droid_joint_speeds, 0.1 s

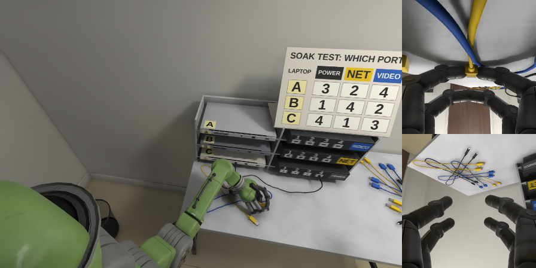R joints 47 8 47 98 72 -137 -51, 498 -519 1110, 70 -26 -66, 34 94 0, 45, tips 18 -30 146, 18 31 146, -18 31 146, -18 -31 147. L joints -8 10 18 73 83 -105 -132, 538 -62 818, 6 -78 -62, 100 7 1, 10, tips 18 15 129, 18 -10 130, -18 -5 131, -18 5 131. Torso joints 668. Base. Head 25 41. Camera 109 34 1523, 68 32 -66, 42 -91 0

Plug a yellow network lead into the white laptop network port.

[0.00, -0.01, 0.00, 0.00, 0.00, 0.00, 0.00, 0.65, 0.000, 0.000, 0.000, 0.000, 0.000, 0.000, 0.000, 0.000, 0.000, 0.000, 0.000, 0.000, 0.00, -0.03, 0.09, 0.07, 0.05, -0.12, 0.17, 1.00, 0.000, 0.000, 0.000, 0.000, 0.000, 0.000, 0.000, 0.000, 0.000, 0.000, 0.000, 0.000, 0.001, 0.000, 0.000, 0.00, 0.00, 0.00]
